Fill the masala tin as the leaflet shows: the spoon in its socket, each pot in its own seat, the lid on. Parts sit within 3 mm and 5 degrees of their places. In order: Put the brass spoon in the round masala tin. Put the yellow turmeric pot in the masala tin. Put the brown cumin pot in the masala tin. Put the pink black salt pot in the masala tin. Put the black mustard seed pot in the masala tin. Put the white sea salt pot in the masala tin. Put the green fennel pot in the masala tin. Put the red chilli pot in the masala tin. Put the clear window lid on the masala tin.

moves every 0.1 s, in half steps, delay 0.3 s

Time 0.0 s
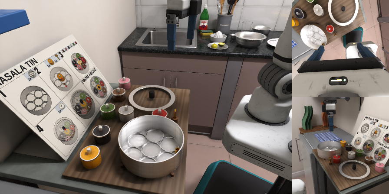C534 R527551399499600500561500579110e619489409

hold
R500504500
R499508498500498500490
R498520494500494500500
R498532491500490500487
R497546487500486500500
R496558485500482500484
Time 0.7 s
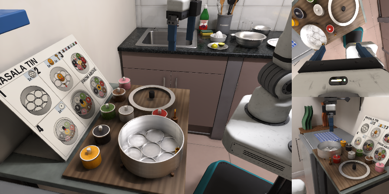C534 R527552398499600500561500580100e619489409

R493568482500480500500
R492574481500478500483
R493574480500478500500
R495574481500478500483
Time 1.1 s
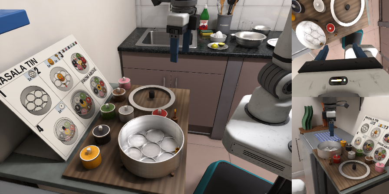C534 R526562396499600500552500586076e617489408

R495572481500478500500
R492572481498476501487
R492574484498478501500
R493576485500482500500
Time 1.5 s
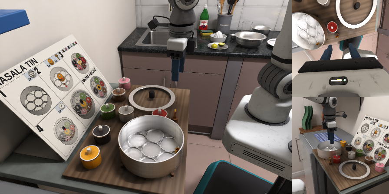C534 R524577392499600500538500592050e612489407

R495572488500488500500
R496564493
R499548498
R499530498
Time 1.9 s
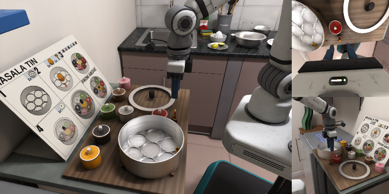C534 R523592389499600500525500597041e605490405

R499514498
hold
hold
R501500502500500500497
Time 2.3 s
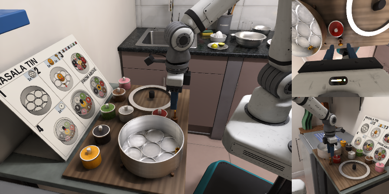C534 R522601388499600500524501597041e599491404

R501504502
R503510500
R503518500500500500497
R504524499500500500495
R503526500
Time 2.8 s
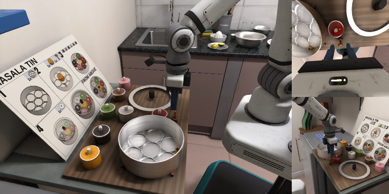C534 R522602388499600500524501597038e599491404

R502524499
R502520499
R502518499
hold
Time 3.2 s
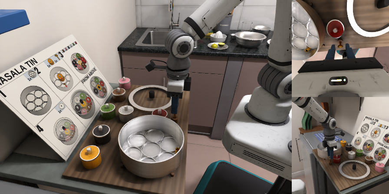C534 R523607388499600500524501597033e597492403

hold
hold
R501500502500498500495
hold
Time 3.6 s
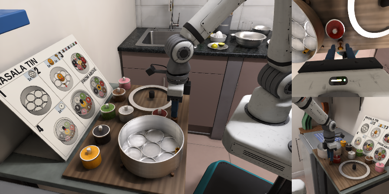C534 R523610388499600500524501597033e595493403

R500500500500500500500
R500498500500502500495
hold
R500500500500500500495
hold
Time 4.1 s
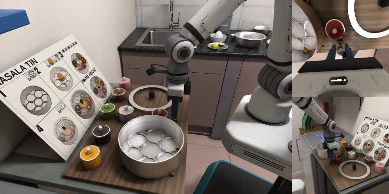C534 R523610388499600500523501597024e595493403

R500500500500500500495
hold
hold
hold
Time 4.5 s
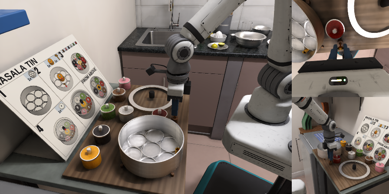C534 R523610388499600500523500597019e595493403

hold
R500492500
R502484499
R499476498
R499470498
R499464498
R500456500
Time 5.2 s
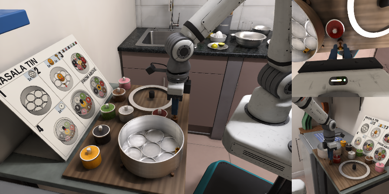C534 R523608388499600500524501597019e596492403

R502444499
R502434496
R499428477
R497436456
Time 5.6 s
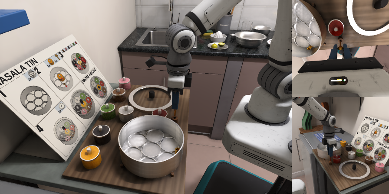C534 R523601388499600500523501597019e600491404

R493460433
R492484421
R490498412
R491498408
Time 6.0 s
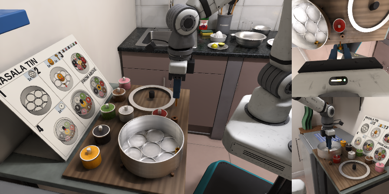C534 R523588383499600500524500597019e605490404

R493500407
R494504411
R494522427
R496540446
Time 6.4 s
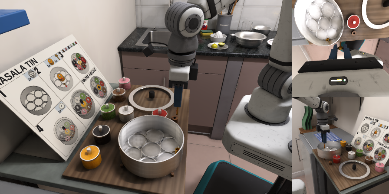C534 R522586367499600500524500597019e601491400

R500550472
R499548490
R500538500
R500526500
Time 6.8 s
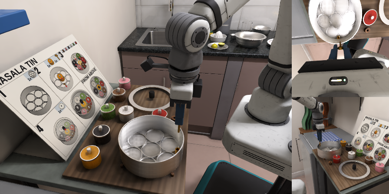C534 R521590352499600500523500597019e595494393

R502518499
R502514499
R500508500
hold
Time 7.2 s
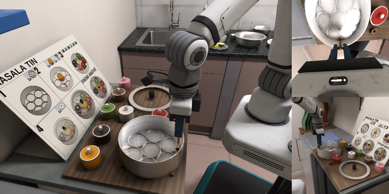C534 R521598350499600500524501597019e592495391

hold
R500506500
R498512501
R498514501
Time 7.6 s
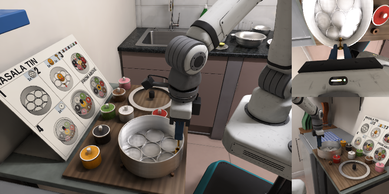C534 R521600350499600500523501597019e591495391

R500514500
R500512500
R500512500
R498510501
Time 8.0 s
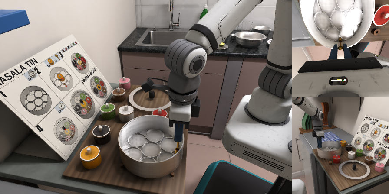C534 R521602350499600500523500597019e590496390

R500510500
R500510500
R501512502
R501514502
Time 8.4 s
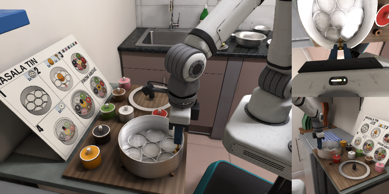C534 R521604350499600500523501597019e589496390

R500514500
R500514500
R500512500
hold
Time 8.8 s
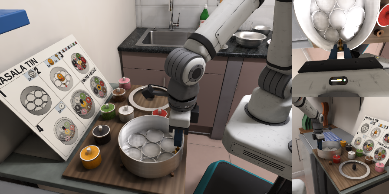C534 R521607350499600500523500597019e588497389

hold
hold
R500500500500500500514
R500500500500500500507
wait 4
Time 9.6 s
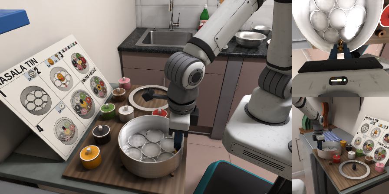C534 R521609350499600500523500597019e587497388

R500496500
R500486500
R499474498
R497464500
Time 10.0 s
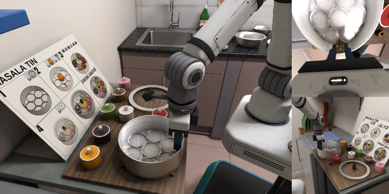C534 R521609350499600500523500597026e587497388

R496462498
R497470500
R499482498
R500492500
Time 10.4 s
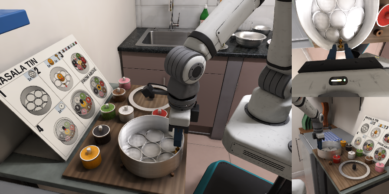C534 R520604350499600500523501597026e589496389

hold
hold
hold
R500492500
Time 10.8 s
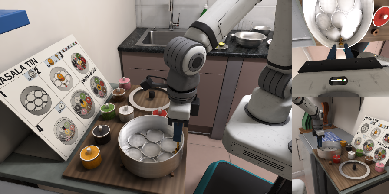C534 R520600350499600500523501597026e590496390

R497482500
R482468500
R463466499
R434476495
R411490493500500500503
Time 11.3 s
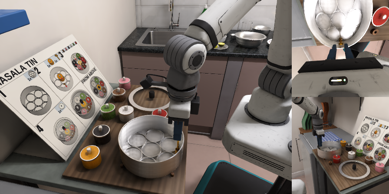C534 R520598350499600500523500597026e591495391

R397498492
R394500495500500500505
R394500495
R390504496
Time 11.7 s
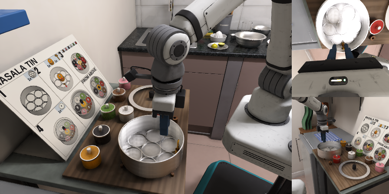C534 R508593349499600500523500597026e584498389

R388504494
R391504494500500503503
R396504493
R400508495
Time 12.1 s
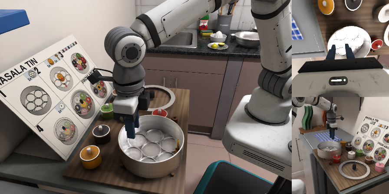C534 R487593347499600500523500597031e568508384

R417526494500500500500
R440546493
R469556494
R489554496
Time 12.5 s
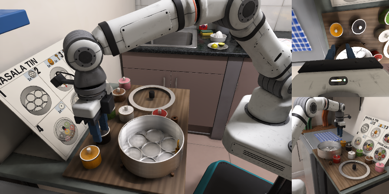C534 R466594346499600500523500597034e551524380

R502544499
R502532499
R500520500
R500514500
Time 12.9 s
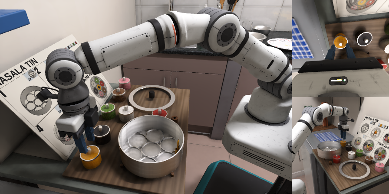C534 R457604345499600500523500597034e543535378

R500510500
hold
hold
R500498500500500500492
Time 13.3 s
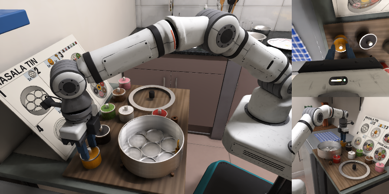C534 R457610345499600500523500597034e543535378

hold
hold
R501500502500500500492
hold
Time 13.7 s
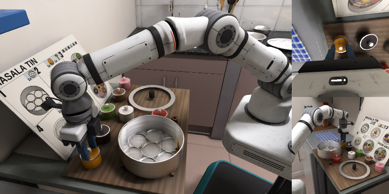C534 R457610345499600500523500597034e543536378

R500500500500500500492
hold
R500500500500500500495
hold
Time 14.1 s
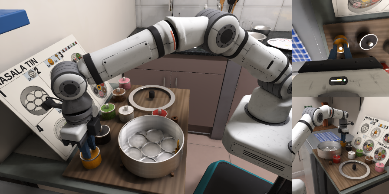C534 R458610345499600500523500597021e543535378

R500500500500500500495
hold
hold
R500492500
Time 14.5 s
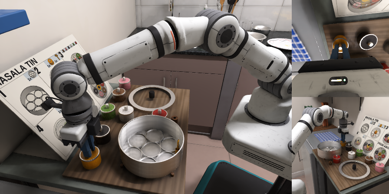C534 R457610345499600500523500597012e543535378

R501482502
R501462502
R501444502
R498424501
R501412502
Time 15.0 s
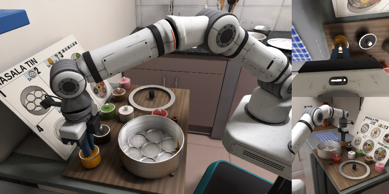C534 R458608345499600500523500597012e543535378

R514410504
R531418506
R560446510
R585478515
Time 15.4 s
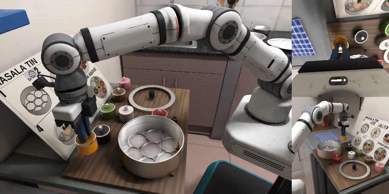C534 R458593345499600500523501597012e544533378

R603496518
R605498519
R603500518
R603500518
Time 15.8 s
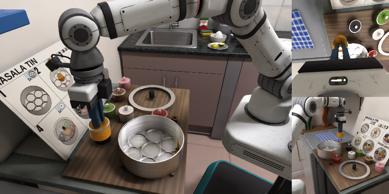C534 R471584348498600500523501597012e554520381

R599500516
R588504515
R559524511
R528540505
